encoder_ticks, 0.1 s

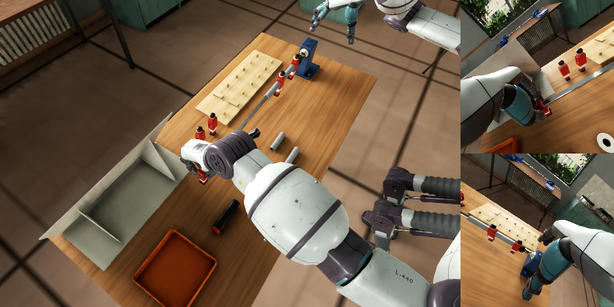R joints 112 32 -47 120 56 -116 63, 690 -75 1064, 0 0 -100, 100 0 0, 119, tips 21 -14 152, 30 130 154, 6 130 155. L joints -21 103 58 92 87 -54 17, 779 585 936, 1 0 -100, -100 -1 -1, 18, tips 22 -36 153, 34 -74 155, 9 -75 155. Torso joints 289. Camera 502 851 1619, 30 -45 -84, -82 -57 1
3323,2417,1510,3409,2684,733,2765,119,21,-14,152,30,130,154,6,130,155,1807,3221,2704,3096,3038,1438,2239,18,22,-36,153,34,-74,155,9,-75,155,289

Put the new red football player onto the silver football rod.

3323,2417,1510,3409,2685,733,2766,119,21,-14,152,30,130,154,6,130,155,1808,3221,2703,3100,3036,1437,2243,3,23,-58,147,32,-61,151,8,-63,149,289
